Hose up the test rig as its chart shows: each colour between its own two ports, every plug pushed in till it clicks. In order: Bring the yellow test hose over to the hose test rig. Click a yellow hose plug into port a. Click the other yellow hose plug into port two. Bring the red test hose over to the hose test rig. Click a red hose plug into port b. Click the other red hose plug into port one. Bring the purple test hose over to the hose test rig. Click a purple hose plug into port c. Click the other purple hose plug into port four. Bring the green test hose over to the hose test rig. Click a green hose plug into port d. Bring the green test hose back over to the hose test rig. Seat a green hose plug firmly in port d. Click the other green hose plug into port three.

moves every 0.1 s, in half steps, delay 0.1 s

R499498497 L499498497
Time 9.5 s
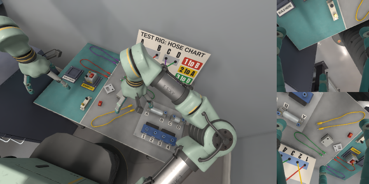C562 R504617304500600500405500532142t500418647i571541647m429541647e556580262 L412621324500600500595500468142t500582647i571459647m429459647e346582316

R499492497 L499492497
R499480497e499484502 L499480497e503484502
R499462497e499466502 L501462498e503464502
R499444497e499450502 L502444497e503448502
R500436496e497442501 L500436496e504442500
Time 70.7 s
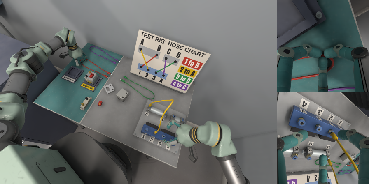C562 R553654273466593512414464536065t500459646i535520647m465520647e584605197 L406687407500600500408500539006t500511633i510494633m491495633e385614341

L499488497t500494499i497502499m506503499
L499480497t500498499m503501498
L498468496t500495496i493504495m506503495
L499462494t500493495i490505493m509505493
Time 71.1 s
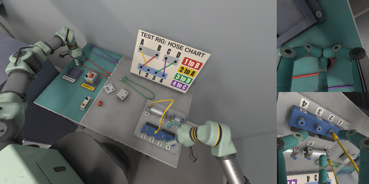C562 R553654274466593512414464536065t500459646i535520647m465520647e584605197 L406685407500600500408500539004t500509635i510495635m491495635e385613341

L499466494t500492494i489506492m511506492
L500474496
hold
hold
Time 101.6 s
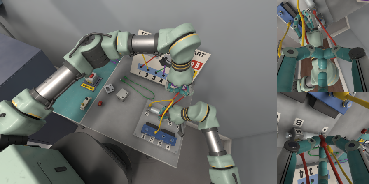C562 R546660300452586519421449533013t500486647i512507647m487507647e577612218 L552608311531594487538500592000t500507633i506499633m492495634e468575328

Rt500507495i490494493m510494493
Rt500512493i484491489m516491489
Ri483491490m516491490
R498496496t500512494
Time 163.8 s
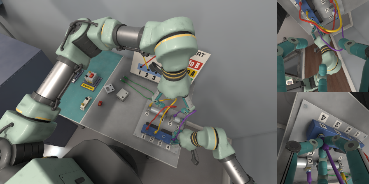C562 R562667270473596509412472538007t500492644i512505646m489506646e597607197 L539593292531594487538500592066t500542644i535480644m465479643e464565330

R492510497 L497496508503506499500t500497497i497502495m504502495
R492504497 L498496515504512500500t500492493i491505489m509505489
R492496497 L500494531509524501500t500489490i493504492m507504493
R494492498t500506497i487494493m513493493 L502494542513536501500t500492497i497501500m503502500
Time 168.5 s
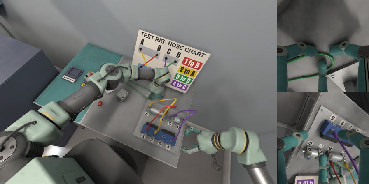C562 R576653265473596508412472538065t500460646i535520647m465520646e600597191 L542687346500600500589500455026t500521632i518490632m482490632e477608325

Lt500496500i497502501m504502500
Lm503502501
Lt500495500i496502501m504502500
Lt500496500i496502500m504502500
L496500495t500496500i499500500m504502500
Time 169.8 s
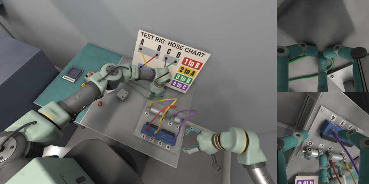C562 R576653265473596508412472538065t500460646i535520647m465520646e600597191 L543687346500600500589500455009t500510633i517491633m493495634e477608324

Lt500496497i495502497m505503496
Lt500493496i493504496m507504494
Lt500493495i492504495m508505493
Lt500493496
L494498498m508505494
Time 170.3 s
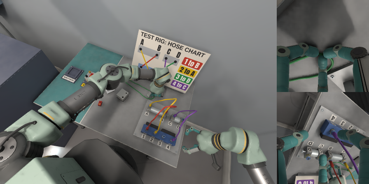C562 R576653265473596508412472538065t500460646i535520647m465520646e600597191 L542687346500600500589500455008t500510633i515491632m493496633e477608324

L494494498
L495488497
L495478497
L496466500
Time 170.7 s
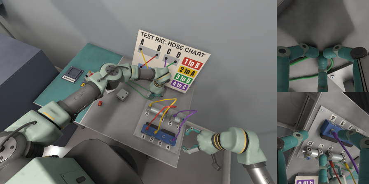C562 R576653265473596508412472538065t500460646i535520647m465520646e600597191 L542686346500600500589500455007t500510633i514491632m493496633e477607325

L496462500
L496466500
L497476498
Li495503497
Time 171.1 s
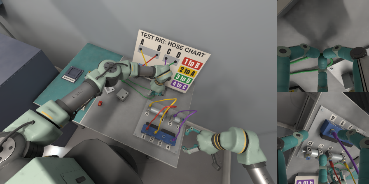C562 R576653265473596508412472538065t500460646i535520647m465520646e600597191 L542681346500600500589500455006t500509633i513492631m493495633e476604326

hold
hold
R507492504501498503500 L493486500m509506494
R520484513501494506500 L490470501
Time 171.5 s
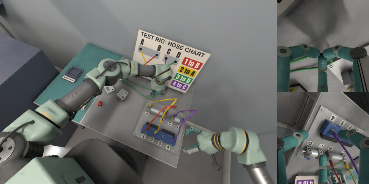C562 R576653265473596508412472538065t500460646i535520647m465520646e600597191 L542680346500600500589500455006t500509633i513492631m493495633e476603326

R543470529504488509500 L481442507
R563458542506482513500 L475420510t500493495i495503497
R575450550507480516500 L466408516
R578448549507480519500 L464406515
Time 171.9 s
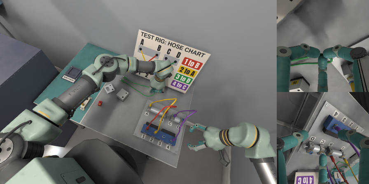C562 R583649270467594507411467532065t500460646i535520647m465520646e599595195 L540671347500600500589500455006t500509633i513493631m493495633e473597329

R574450547508482517500 L462410516m509506493
R565456539508484514500 L463418517t500493495
R554462531507486511500 L463426517
R545466526505488510500 L465430518
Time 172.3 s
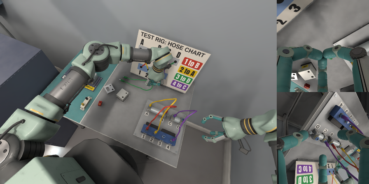C562 R596641279456589507413455520065t500460646i535520647m465520646e596589208 L534656350500600500589500455002t500509633i508495629m493495633e465587333

R537472521505490508500 L456428522t500493495
R529476518504492505500 L446426530
R519482512503496502500 L433422536
R506486506503498502500 L422420541
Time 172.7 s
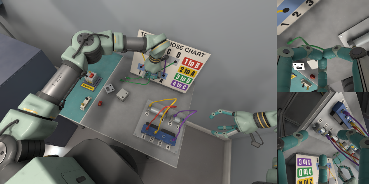C562 R604636283450586506415449513065t500460646i535520647m465520646e589585224 L527643354500600500589500455002t500509634i508495629m493495633e458578335

L411420543
L403426550
L399436552
L404450551
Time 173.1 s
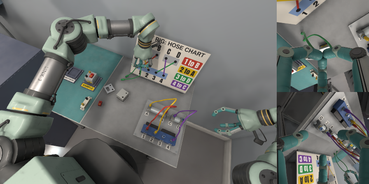C562 R606634285449586507415448511065t500460646i535520647m465520646e583585233 L512629363500600500589500455002t500509634i508495629m493495633e445570337

L416462544
L437470533
L457472520
L477470507
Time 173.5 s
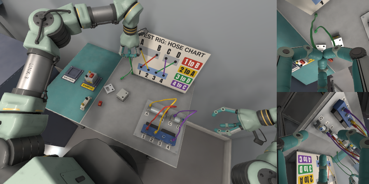C562 R606634285449586507415448511065t500460646i535520647m465520646e583585234 L497622371500600500589500455002t500509634i508495629m493495633e433566338

L490462496
L499454490
L502446485500498500500
R491498492 L505444477500496500500
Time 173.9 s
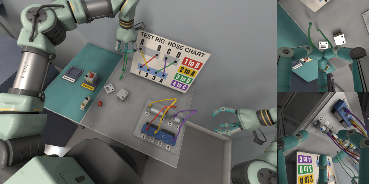C562 R606634285449586506415448511065t500460646i535520647m465520646e583585234 L494616372500600500589500455002t500509634i508495629m493495633e432562337

L506440468501492498500
L509440459501490498500t500493495
L512442446499488497500
L517444432497486498500i499501500m509507493
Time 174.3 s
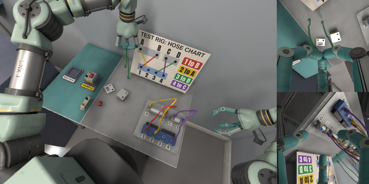C562 R606634285449586506415448511065t500460646i535520647m465520646e583585234 L495606368501600500591499459002t500509634i508495629m493495633e432556335

L518450419497484498500
L521458407498480496500e500490496
L524468397498478496500m510507493
L525478388496476495500
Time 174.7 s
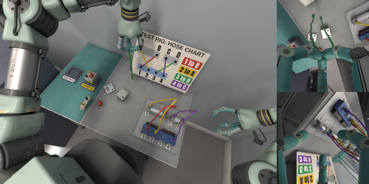C562 R606634285449586507415448511065t500460646i535520647m465520646e583585233 L498597355503600499595497468001t500508634i508496629m493495634e431552333

L526484384496474495500t500492495
L522488382496474495500
L521490381496474495500i498501499
L519492380495474497500
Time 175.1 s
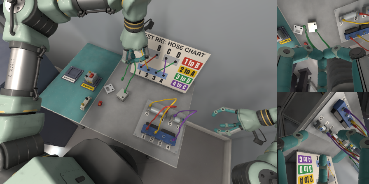C562 R606634285449586507415448511065t500460646i535520647m465520646e583585233 L503594335506600498598494483001t500508634i508496629m493494634e431552333

L516492380493474496500
L512490383493474496500
L508490382493474496500m510508492
L505492380495472497500
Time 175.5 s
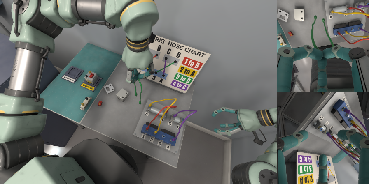C562 R606634285449586507415448511065t500460646i535520647m465520646e583585233 L507593313509600497600491499001t500508634i508496629m494494634e436552333

L506494381495472497500
L510496386493474496500
L520496392493474496500
L532496400493474496500
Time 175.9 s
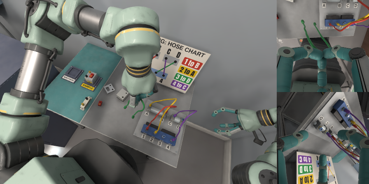C562 R606634285449586507415448511065t500460646i535520647m465520646e583585233 L509592292512599496598489516001t500508634i508496629m494494634e445552331

L543496409493474496500
L555498416493474496500t500492494
L566498426493474496500
L578498433492474497500
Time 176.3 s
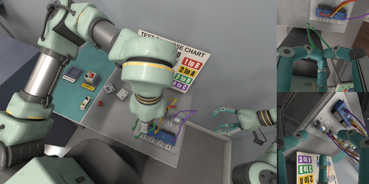C562 R606634285449586507415448511065t500460646i535520647m465520646e583585233 L516592275515599494594488532001t500508634i508496629m494494634e459551326

L587498441492474497500
L596498445493474496500
L603498449493474496500
L607498449492474495500e582514441
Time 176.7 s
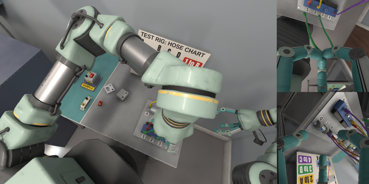C562 R606635285449586507415448511065t500460646i535520647m465520646e583585233 L532592264517598492587488547001t500508634i508496629m494494634e474550317

L607498454492474495500e577516437
L603498461492474495500e570516438
L597496474493474496500
L588494492493474496500
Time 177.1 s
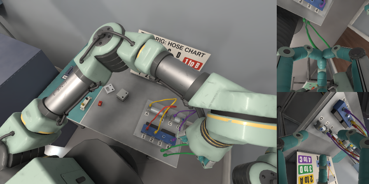C562 R606635285449586507415448511065t500460646i535520647m465520646e583585233 L552592256521597491578489562001t500508634i508496629m494494634e489552306

L578494507492474495500
L569496525492474495500
L563498539492474495500
L555500556492474497500
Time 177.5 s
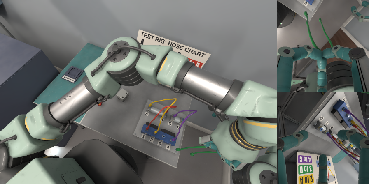C562 R606634285449586507415448511065t500460646i535520647m465520646e583585233 L568592256524596489567491574001t500508634i508496629m494494634e496553297

L544500558492478497500
L524498541495486497500
L507498519
hold
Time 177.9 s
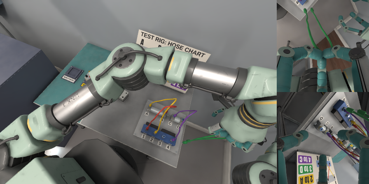C562 R606635285449586507415448511065t500460646i535520647m465520646e583585233 L577592265527596488556495583001t500508634i508496629m494494634e498555296

hold
hold
hold
L506496535498492499500
